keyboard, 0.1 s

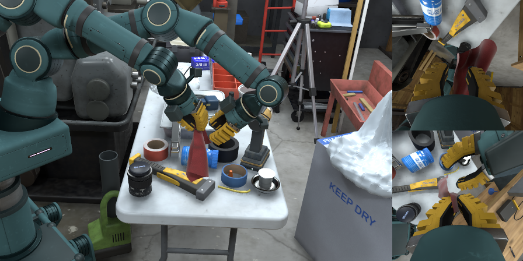R 24 498 880, 48 86 18, 80 -34 -49, 0. L 76 542 926, -66 72 19, -2 23 -97, 35. Camera 772, 2 51 86, 100 -4 0

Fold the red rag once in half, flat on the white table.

L> x1
